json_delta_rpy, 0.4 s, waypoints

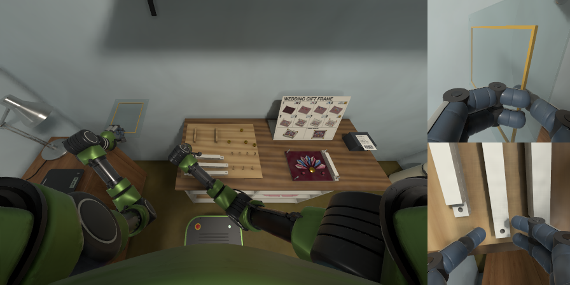R 476 149 869, 1 0 -100, -100 6 -1, 30, tips 0 -24 145, 12 23 147, -12 23 147. L 577 486 1061, 93 1 -38, -38 0 -93, 0, tips 0 24 145, 12 19 116, -12 19 116. Base. Head 0 57. Camera 118 3 1654, 53 0 -85, 0 -100 0

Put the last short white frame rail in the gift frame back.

{"right": {"position": {"x": 38.3, "y": -87.3, "z": 12.5}, "rotation": {"roll": 0.1, "pitch": 0.1, "yaw": 0.7}, "thumb": {"thumb_x": 0.0, "thumb_y": -0.1, "thumb_z": 0.0}, "index": {"index_x": 0.0, "index_y": 0.1, "index_z": -0.1}, "middle": {"middle_x": 0.0, "middle_y": 0.1, "middle_z": -0.1}}, "left": {"position": {"x": -0.1, "y": -0.5, "z": 0.7}, "rotation": {"roll": 0.0, "pitch": -0.2, "yaw": 0.0}, "thumb": {"thumb_x": 0.0, "thumb_y": -24.9, "thumb_z": -10.6}, "index": {"index_x": 0.0, "index_y": 5.4, "index_z": -1.3}, "middle": {"middle_x": 0.0, "middle_y": 5.4, "middle_z": -1.3}}}
